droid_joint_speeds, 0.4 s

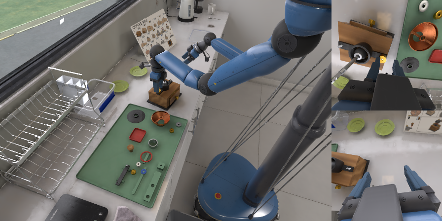R joints 6 8 95 19 -67 -29, 621 -206 1002, 61 24 -75, 36 -93 0, 94. L joints -12 32 68 0 -100 -161, 611 100 992, 0 0 -100, -12 99 -1, 37. Torso joints 822. Base. Camera 91 845 1737, 37 -59 -71, -84 -54 1

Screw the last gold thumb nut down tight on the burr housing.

[0.00, 0.00, 0.00, 0.00, 0.00, 0.00, 0.00, 0.09, -0.12, 0.22, -0.01, -0.11, 0.63, 0.61, 0.000, 0.000, 0.000, 0.000]
